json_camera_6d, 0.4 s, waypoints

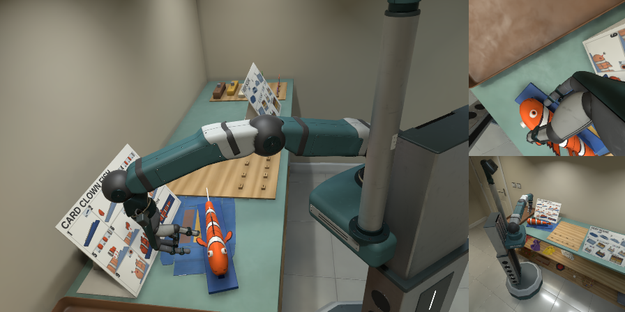R -117 223 879, 91 27 32, -40 80 46, 34, tips 15 14 127, 15 81 128, 6 44 68. Base. Camera 1637, -9 -85 -52
{"arm": {"position": [-0.117, 0.223, 0.879], "rotation": [0.136, 0.543, -0.829, -0.397, 0.796, 0.456], "gripper": 0.034, "thumb": [0.015, 0.014, 0.127], "index": [0.015, 0.081, 0.128], "middle": [0.006, 0.044, 0.068]}, "base": [0.000, 0.000, 0.000]}

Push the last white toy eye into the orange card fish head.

{"arm": {"position": [-0.126, 0.174, 0.853], "rotation": [0.134, 0.538, -0.832, -0.421, 0.791, 0.444], "gripper": 0.054, "thumb": [0.015, 0.000, 0.124], "index": [0.015, 0.094, 0.126], "middle": [0.006, 0.044, 0.074]}, "base": [0.000, 0.000, 0.000]}
